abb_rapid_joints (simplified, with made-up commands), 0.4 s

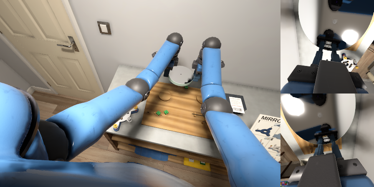R joints -8 54 51 -1 -105 -88, 707 -133 236, 0 -2 -100, 100 10 0, 30. L joints -16 54 50 -1 -104 -69, 689 43 234, 0 2 -100, -100 -10 0, 30. Torso joints 798. Base. Camera 100 20 851, 53 17 -83, 31 -95 0
T_ROB_R: MoveAbsJ [-8.0,53.5,51.1,-1.2,-104.5,-87.9], v10, fine, tool0;
T_ROB_R: g_MoveTo 29.8;
T_ROB_L: MoveAbsJ [-16.1,54.2,49.6,-0.9,-104.1,-68.5], v10, fine, tool0;
T_ROB_L: g_MoveTo 30.2;
Set_torso [797.9];
Set_base [0.0,0.0,0.0];

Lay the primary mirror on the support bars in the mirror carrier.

T_ROB_R: MoveAbsJ [-13.1,46.2,61.5,-0.1,-107.5,-82.5], v200, fine, tool0;
T_ROB_R: g_MoveTo 29.7;
T_ROB_L: MoveAbsJ [-13.6,43.1,67.4,0.0,-110.3,-70.8], v200, fine, tool0;
T_ROB_L: g_MoveTo 30.1;
Set_base [-0.1,0.2,0.0];
